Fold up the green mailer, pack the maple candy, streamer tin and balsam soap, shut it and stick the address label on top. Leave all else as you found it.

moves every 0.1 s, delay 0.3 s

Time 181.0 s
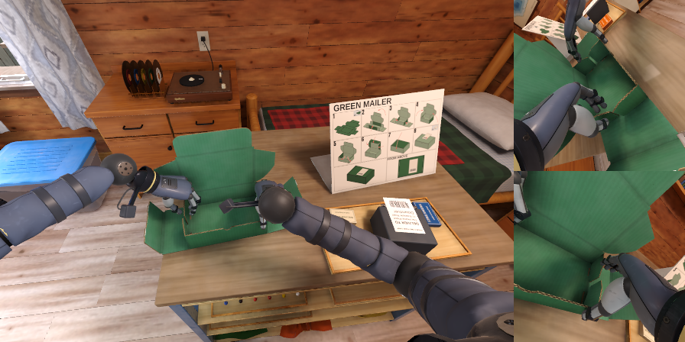C546 R501641346499599510493490599096t516491623i521608623m504607626r487607622l472604602e576619289 L444642345498600508403500476025t516474624i526434626m507434625r490459560l478460554e383580272 E488546

Ri500485504 L482472473511500488500t500518498i499479498m500481499r500500502l501501502
L486479480509500490500r500500502l500500502e479494461
L493490491t500503499
Lr500499501
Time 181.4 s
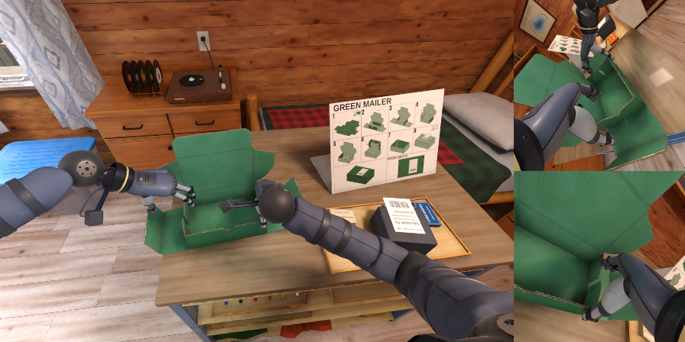C546 R501641346499599510493490599096t516491623i521606624m504607626r487607622l472604602e576619290 L440626337509598520404513477092t515507624i524399626m506400626r490461563l479461557e373576261 E488546

Lr500499501l500500501
Rt499502501
Rt499502500
hold
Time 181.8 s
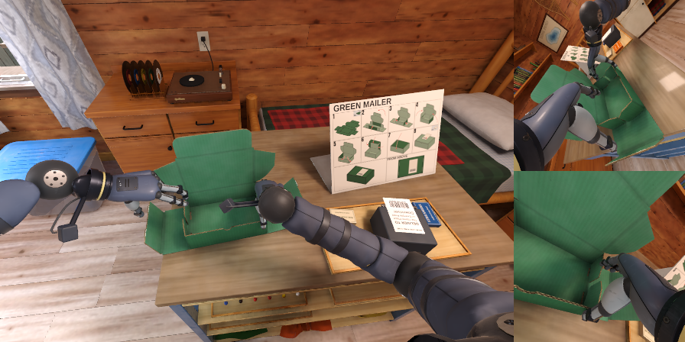C546 R501641346499599510493490599096t516490623i521606624m504607626r487607622l472604602e576619290 L438621332515595526405521477096t515512623i524396625m506394625r490460565l479461559e367574250 E488546

Rt499502500 L501501501
L501500500
hold
hold
Rt500502501 L500501502
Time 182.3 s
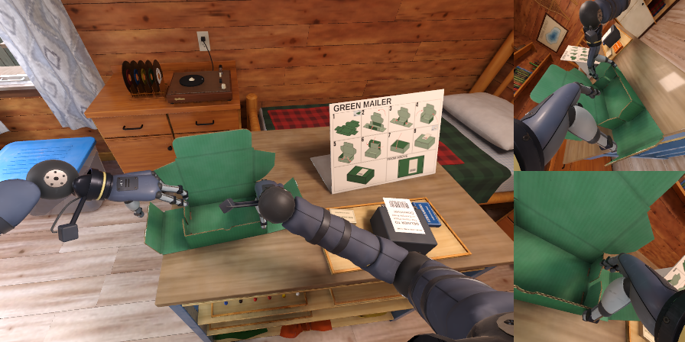C546 R501641346499599510493490599096t515491622i521606624m504607626r487607622l472604602e576619290 L438622332515596525405521477096t515512623i524396625m506394625r490460566l478461560e367574251 E488546

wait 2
Li499498499r500500503l501500501
Li498498499m499499500r499498527l502503513
Li498498499m498499500r497472551l499491537
Rt501502500 Li498497499r497440549l493459546
Lr499442526l492435527
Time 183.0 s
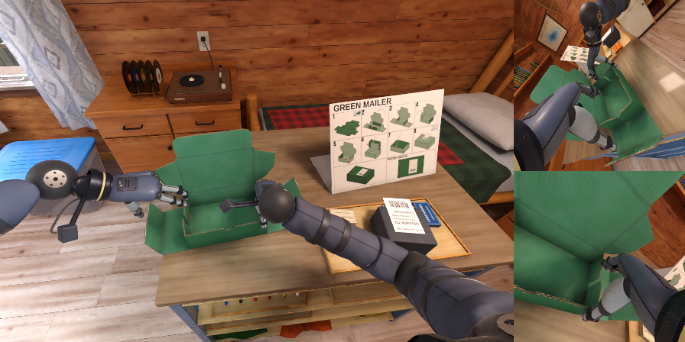C546 R501641346499599510493490599096t515490623i521606624m504607626r487607622l472604602e576619290 L438621332515596525405521477096t515512623i524396625m506394625r490460566l479461560e367574250 E488546

Rt501503501 Lr500468505l492448505
Lr500486498l500478495
Lr500491499l501492496
Ll501495497
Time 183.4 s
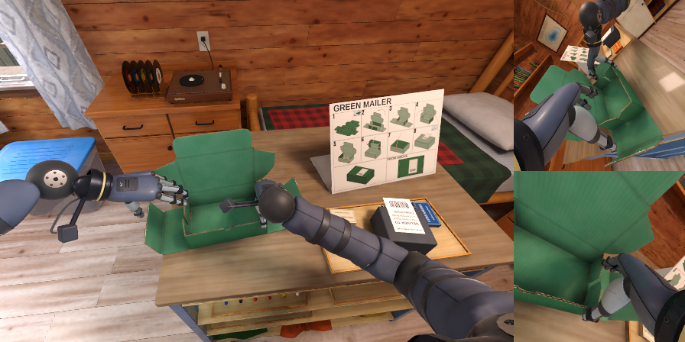C546 R501641346499599510493490599096t515491623i521606624m504607626r487607622l472604602e576619290 L438621332515596525405521477096t515512623i521396625m505393625r487409624l473423610e367574250 E488546

hold
Rt500502500
hold
hold
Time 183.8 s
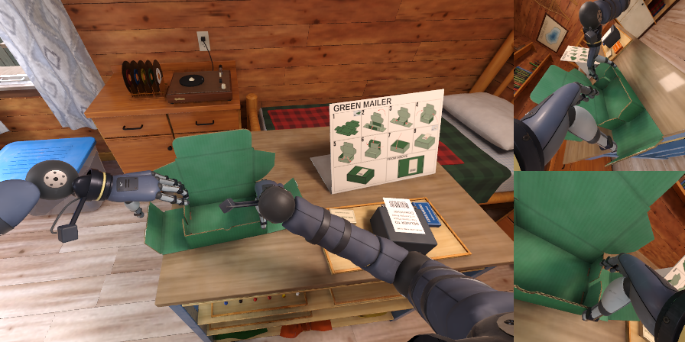C546 R501641346499599510493490599096t515491623i521606624m504607626r487607622l472604602e576619290 L438621332515596525405521477096t515513623i521395624m505393625r487393622l472398604e367574250 E488546

hold
Rt501502501
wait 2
L494505501500500499500t500492501i500503501m499504500r500504500l500503502
Rt500502500 L488509500499501499500t500483501i500511501m499513500r500512500l500510505
L485511500498501499500t500484501i500511501m500513500l500510505
L485511501498501498500t500487500i500511499m500513500r500510499l500510504
L485511500t500486500i500510499m500513500r500511500l500511502
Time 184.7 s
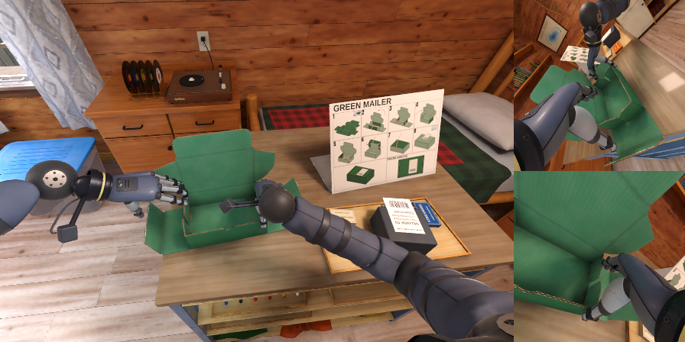C546 R501641346499599510493490599096t516491623i521606624m504607626r487607622l472604602e576619290 L437622332515595525405521478096t515510623i521395625m504394625r488394622l472398603e367575250 E488546

L485511500499501499500t500486500i500512500m500512500r500511500l500512501
L485511500499501499500t500486500i500513500m500512500r500512500l500511500
L485511500498501499500t500490500i500513500m500512500r500512500l500510500
L485510500498501499500t500491500i500512500m500512500r500512500l500511500
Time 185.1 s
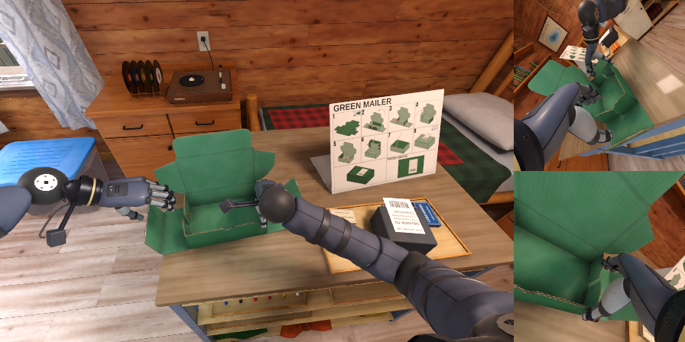C546 R501641346499599510493490599096t515491623i521606624m504607626r487607622l472604602e576619289 L431626331518596523405523478064t515491624i521411625m504412625r488409622l472412609e366576247 E488546

L486510500499501498500t500492500i500511500m500512500r500512500l500511500
L486512500499501498500t500491500i500511500m500512500r500512500l501510500
L487513500498501499500t500499500i500501500m500501500r500508500l501503500
L493515502t501492498i500504499m500501499r500507500l500503500
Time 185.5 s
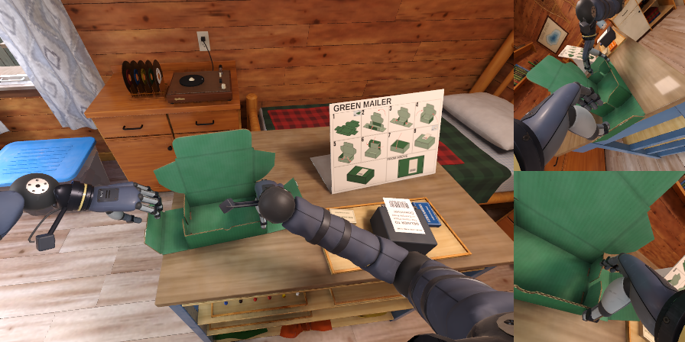C546 R501641346499599510493490599096t515491623i521606624m504607626r487607622l472604602e576619290 L425630330520596521405524480034t515476624i521427625m504428625r488425622l472427610e366578245 E488546

L500516503t500499500i500502500m500501500
L504517503t500494498i500505499m500504499
L506518502t501490496i500506498m500505499e503505505
Rt501501500 L506518503t500501500i500499500m500499500
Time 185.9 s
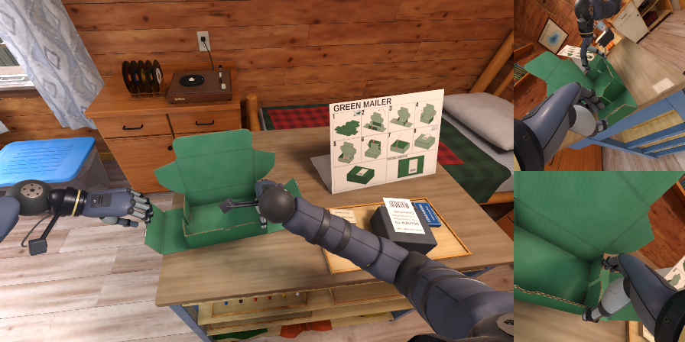C546 R501641346499599510493490599096t515491623i521606624m504607626r487607622l472604602e576619290 L420635330522596519405526480019t515469624i521435625m504435625r488437622l473435610e367580245 E488546

L505516503t500497500i500501500m500500501
L504511502t501492498i500504499m500501500
Lt501486495i500508498m500504499
Lt501489496r500503500l500503500
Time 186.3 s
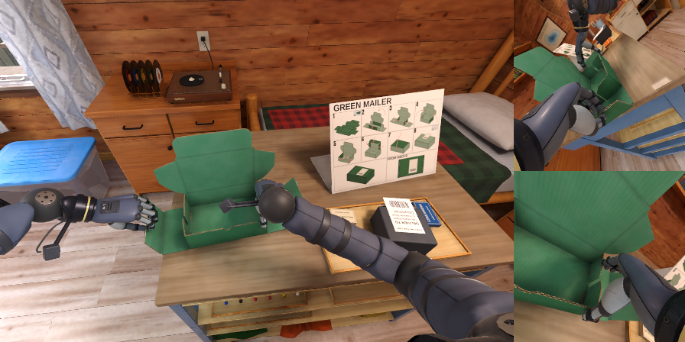C546 R501641346499599510493489599096t515491623i521606624m504607626r487607622l472604602e576619290 L422642330522596519405526480006t516461621i521441624m504439624r488439622l472437610e368583247 E488546

Lt500496499i500504499r500504500l500504500
Lt500500501i500503499r500504500l501504500
Lt500501501i500503500
Lt500498499
